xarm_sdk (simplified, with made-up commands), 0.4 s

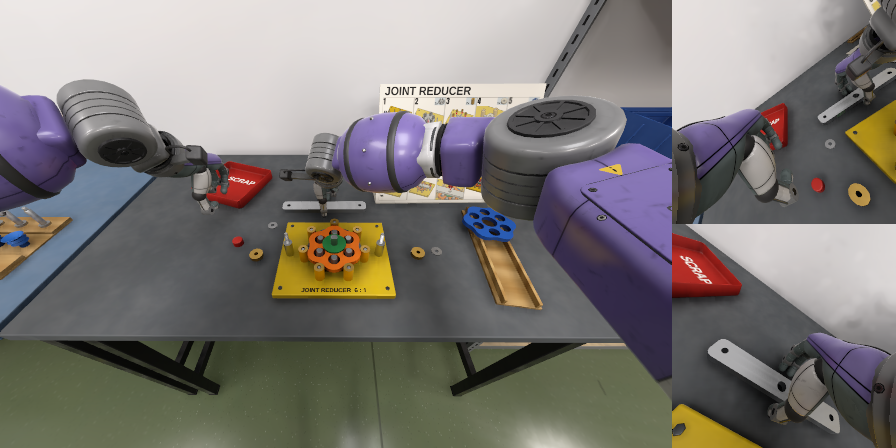R 659 31 15, 0 0 -100, 100 0 0, 52, tips 15 13 124, 24 80 125, 6 80 125, -10 40 66. L 545 239 118, 0 0 -100, -100 1 0, 20, tips 16 -22 107, 17 -72 108, 6 -44 74, -10 -41 66. Base. Head 0 45. Camera 183 0 414, 71 0 -71, 0 -100 0
right.set_servo_cartesian([658.7, 31.3, 15.1, 179.9, -0.3, 89.7])
right.set_gripper_position(461)
right.move_thumb(14.7, 13.1, 124.1)
right.move_index(23.6, 80.1, 125.4)
right.move_middle(6.2, 80.3, 125.2)
right.move_ring(-9.9, 40.1, 65.5)
left.set_servo_cartesian([544.5, 238.9, 117.9, 180.0, 0.2, -90.4])
left.set_gripper_position(179)
left.move_thumb(16.5, -22.4, 106.7)
left.move_index(16.6, -71.6, 108.0)
left.move_middle(6.2, -43.7, 73.9)
left.move_ring(-9.9, -40.6, 65.7)
base.move(0.0, 0.0, 0.0)
head.move(0.0, 45.0)

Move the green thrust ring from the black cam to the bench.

right.set_servo_cartesian([658.7, 30.4, 22.0, 179.9, -0.3, 89.7])
right.move_thumb(14.8, 13.2, 124.1)
right.move_index(23.6, 80.7, 125.4)
right.move_middle(6.2, 80.8, 125.1)
right.move_ring(-9.9, 40.1, 65.6)
left.set_gripper_position(183)
left.move_index(16.4, -72.0, 108.4)
left.move_middle(6.2, -43.7, 74.0)
left.move_ring(-9.9, -40.6, 65.3)
head.move(0.1, 44.9)
